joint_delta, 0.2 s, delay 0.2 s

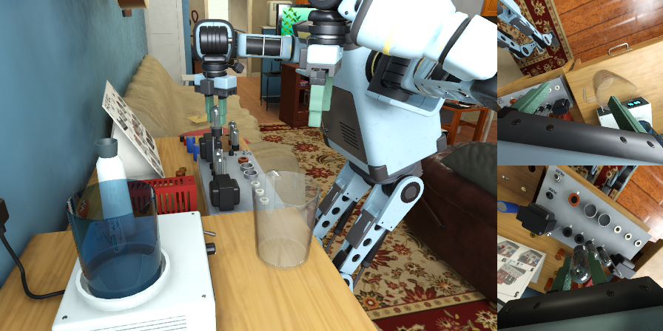R joints 114 9 -85 89 -87 96 -142, 466 20 230, 0 0 -100, -66 75 0, 29. L joints 129 79 -78 128 -68 111 -162, 327 364 331, 0 0 -100, 57 82 0, 110. Torso joints 450. Base. Camera 625 937 496, -25 -88 -40, -96 26 1

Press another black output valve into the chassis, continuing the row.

R439506456508440444497494 L501500500500501500500500 B500500500
